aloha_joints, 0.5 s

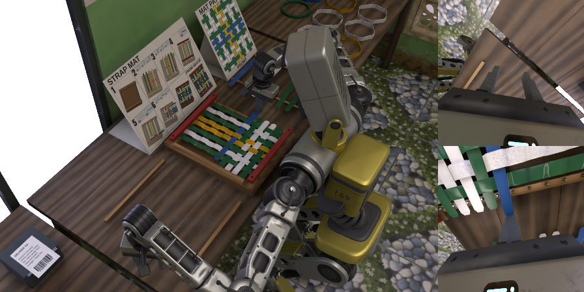R joints 94 50 -83 123 -83 96 -18, 355 -166 52, 0 0 -100, 100 3 0, 0. L joints 110 105 -85 104 91 -115 -62, 257 537 106, 0 0 -100, 88 48 0, 50. Torso joints 236. Base. Camera -202 878 1206, 38 -53 -76, -82 -58 0
[1.924, 1.825, -1.480, 1.813, 1.594, -2.014, -1.077, 0.45, 1.636, 0.869, -1.457, 2.151, -1.444, 1.680, -0.313, 0.00, 0.236, 0.000, 0.000, 0.000]

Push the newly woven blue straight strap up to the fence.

[1.924, 1.825, -1.480, 1.813, 1.594, -2.014, -1.077, 0.45, 1.634, 0.821, -1.458, 2.141, -1.446, 1.677, -0.275, 0.00, 0.236, 0.000, 0.000, 0.000]
